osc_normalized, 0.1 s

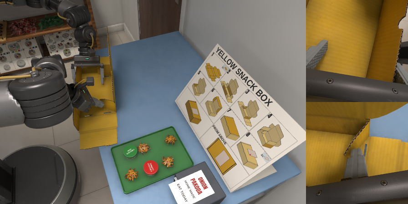R 547 -113 853, 59 9 -80, 15 -99 -1, 0. L 528 60 828, -22 -55 -80, -98 13 17, 110. Base. Camera 540 -703 1528, 24 59 -77, 93 -37 0

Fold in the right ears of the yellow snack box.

[0.022, 0.030, 0.006, -0.004, -0.013, -0.106, 0.99, 0.000, 0.000, 0.000, 0.000, 0.000, 0.000, -0.99, 0.000, 0.000, 0.000]
